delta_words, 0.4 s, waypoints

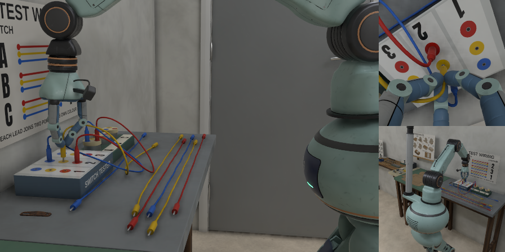R -273 213 820, -5 100 1, -93 -5 -37, 0, tips 0 -6 146, 9 6 146, -6 2 145. Base. Camera 308, 0 22 98, 100 0 0

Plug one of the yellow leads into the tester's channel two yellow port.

R left 3 down 12 open 2t500514492i483489489m516492489 B499500500
